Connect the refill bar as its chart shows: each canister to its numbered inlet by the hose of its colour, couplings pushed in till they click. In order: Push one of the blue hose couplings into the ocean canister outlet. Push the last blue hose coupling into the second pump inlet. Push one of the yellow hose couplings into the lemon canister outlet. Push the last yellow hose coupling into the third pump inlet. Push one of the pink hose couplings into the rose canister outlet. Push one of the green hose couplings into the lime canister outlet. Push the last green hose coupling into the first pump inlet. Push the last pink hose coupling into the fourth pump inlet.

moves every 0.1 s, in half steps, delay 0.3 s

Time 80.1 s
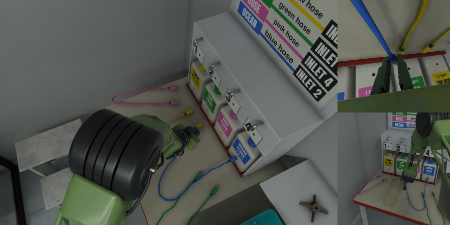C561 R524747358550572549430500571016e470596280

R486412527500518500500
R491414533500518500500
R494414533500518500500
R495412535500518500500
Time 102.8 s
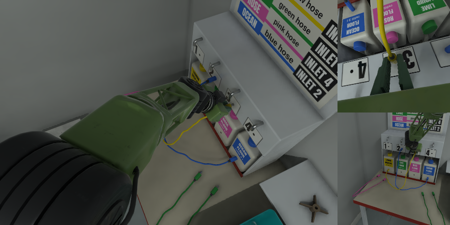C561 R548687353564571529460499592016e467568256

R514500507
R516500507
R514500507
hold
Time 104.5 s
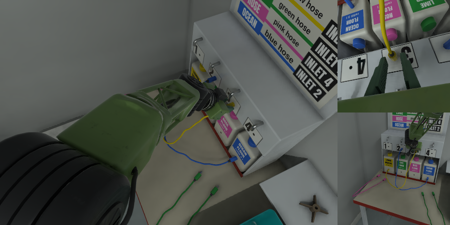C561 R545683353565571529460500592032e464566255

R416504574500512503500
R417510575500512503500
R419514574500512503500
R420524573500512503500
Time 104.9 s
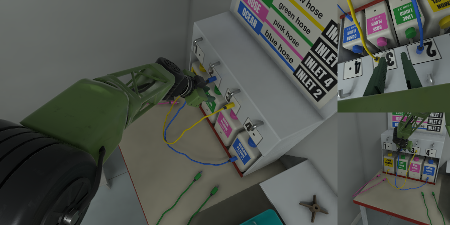C561 R529682366566572523468499595032e454570264

R427544565500514503500
R433566554500514503500
R443586544500512503500
R451594535500512503500
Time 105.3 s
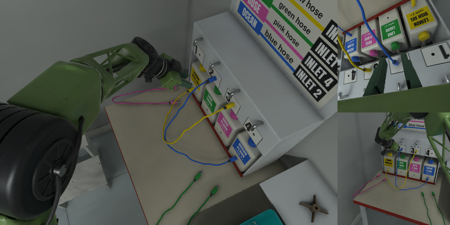C561 R511686382566574516477499597032e444581277

R454600532500512503500
R456602531500512503500
R464604529500512503500
R477606526500510503500
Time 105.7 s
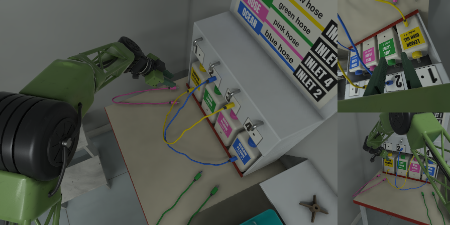C561 R499705391565575509487499599032e439597290

R498606523
R516598520500502500500
R523578515
R519558510
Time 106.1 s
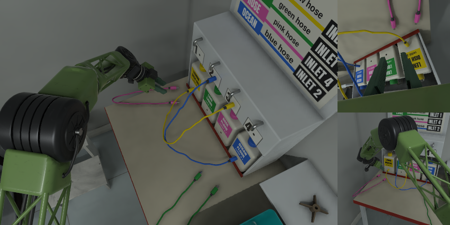C561 R492728397564576504495500600032e437616301

R511528504
hold
hold
R500500500
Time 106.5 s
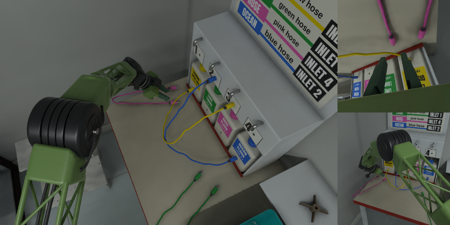C561 R496743400564576503495500600032e440627306

R503504500
R511520501501502494500
R521540501501504492500
R524552501500506490500
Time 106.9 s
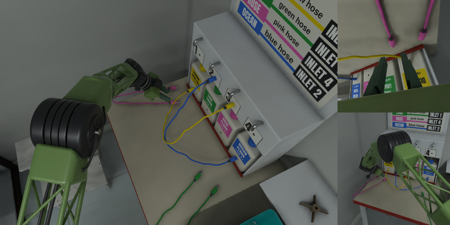C561 R497744400564576503495500600032e440627306

R524546501500504490500
R518542500501502494500
R516536500
R508522501
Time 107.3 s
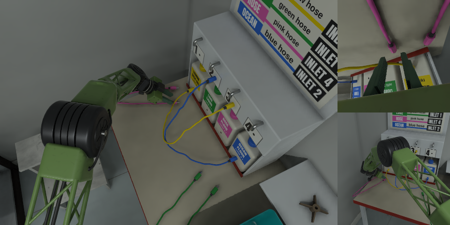C561 R502753400570572501499500600032e442637309

R501512502
hold
hold
R499500498500500500468
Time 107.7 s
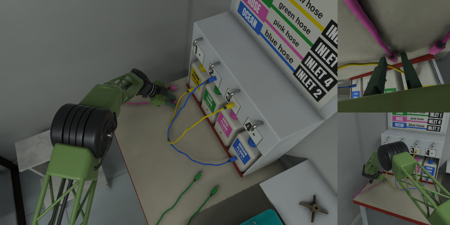C561 R504758400570571501499499600032e443641310

hold
R500502500
hold
hold
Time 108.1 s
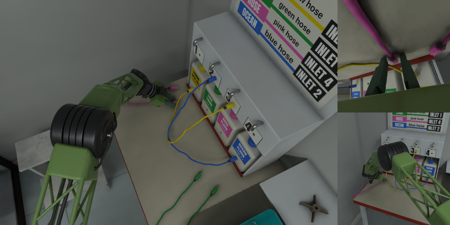C561 R504759400570571501499499600018e443641310

hold
hold
hold
R486480501
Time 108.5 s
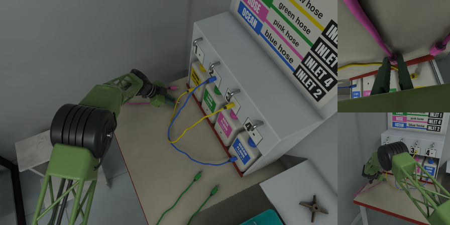C561 R504759400570571501499499600016e443641310

R470458498500502500500
R460430492500508500500
R459420482500516500500
R457420457498520501500
R456426433498520501500
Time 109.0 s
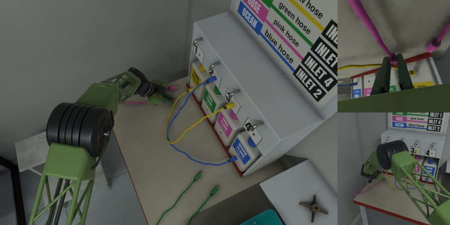C561 R499753400570571500500499600016e439635309

R459436415500520500500
R462446407500522500500
R467454400498522501500
R475458397498520501500
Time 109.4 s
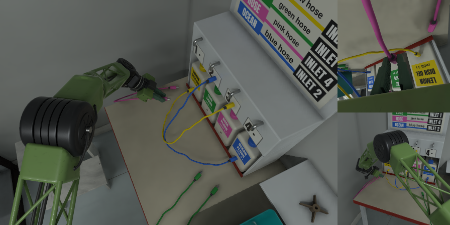C561 R490736389569571491513499599016e433618303

R494468394498508501500
R513478396498496501500
R530488398498490501500
R540496400498486501500
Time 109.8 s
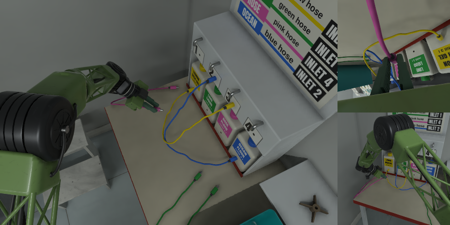C561 R484726368568571482526499596016e431600293

R546500401498486501500
R544500402500486500500
R545500404500484500500
R549504405498484501500
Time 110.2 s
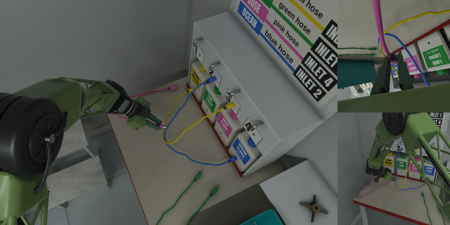C561 R491724346569572488517499598017e437586282

R558508419498482501500
R566518441500478500500
R566524470500472500500
R563530495500466500500
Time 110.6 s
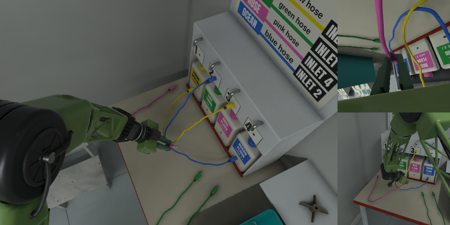C561 R501725325570572497505500600017e446577273

R564536515500464500500
R566540527500464500500
R564540538501464502500
R562540547501470502500
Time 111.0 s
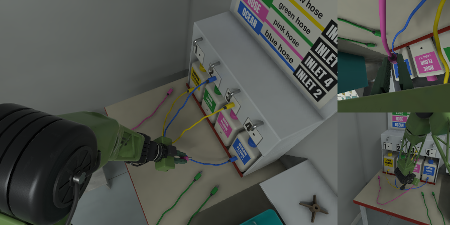C561 R516731320569572512483500599017e459579271

R562538563500482500500
R559540578
R549540589502498499500
R539536589
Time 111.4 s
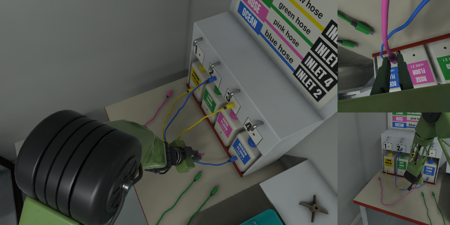C561 R530739328564572527461500592017e472588273

R528530575
R518524557
R508512532
hold
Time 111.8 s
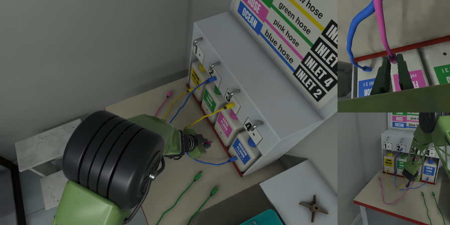C561 R540748346563572528460500591017e476601281

hold
hold
hold
hold
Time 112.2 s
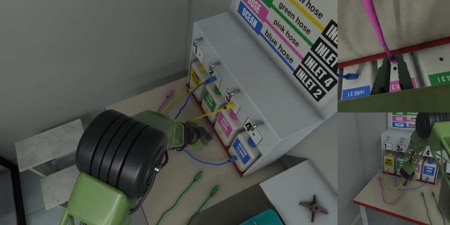C561 R541750352564572528459500591017e477604282

R510492500
R520486499
R522486498
R516490500
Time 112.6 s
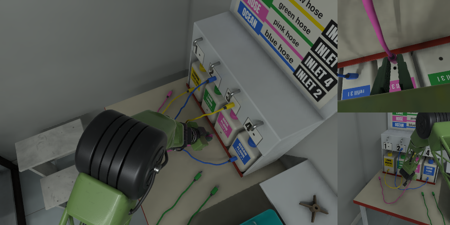C561 R542750352564572528459500591017e477604282

R511494501
R508496501502500499500
hold
R503500500
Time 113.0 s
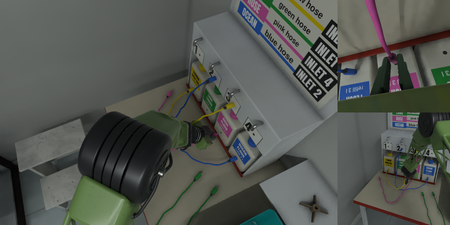C561 R546747352564572528460500591017e479603281

hold
hold
hold
hold
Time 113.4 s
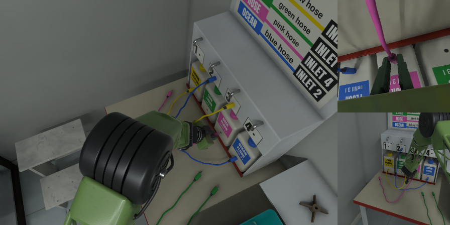C561 R546747352564571529459499591017e479603280

R501500502
R504500502
R508500504
R511500504
R512502505
R512500505
R514500507
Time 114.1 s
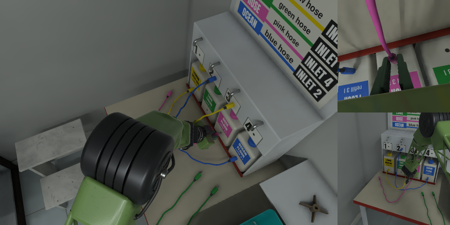C561 R548747353564571529459499591017e480603280

R515500506
R515502506
R516502507
R513502507
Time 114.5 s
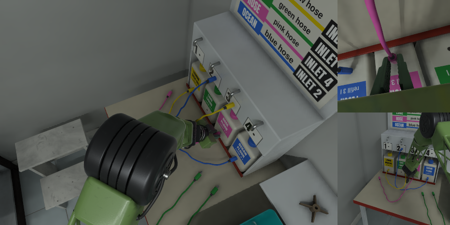C561 R550747354564572529460499591017e481604280

hold
hold
R505502503
R501502502500500500515
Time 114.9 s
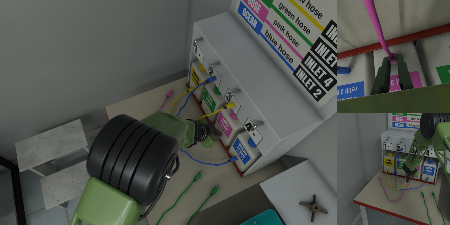C561 R551747354564572529459500591017e482605280

R501502502500500500512
hold
hold
R497496497
R482482491
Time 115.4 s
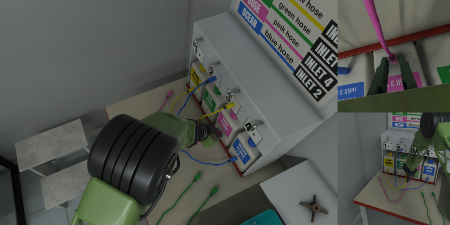C561 R551748354564572529459500591029e482605280

R466468481500500500504
R458466462500494500500
R460474442500488500500
R461480424500484500500
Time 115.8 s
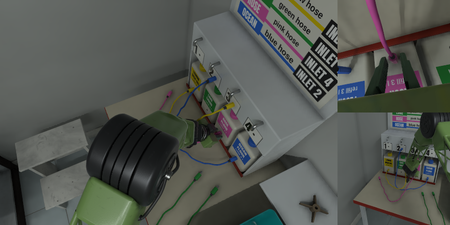C561 R549745353564572529459499591029e479600279

R457484416500480500500
R440488436500474500500
R420486459500472500500
R425492450498472501500
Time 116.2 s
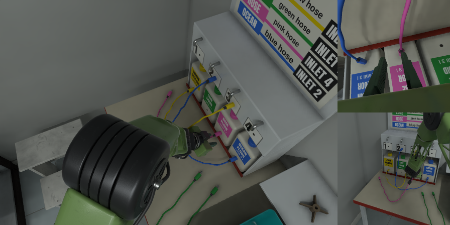C561 R540739339561571535451499587033e477589271

R447500419498474501500
R467508403500478500500
R472516406500480500500
R490528428498488501500
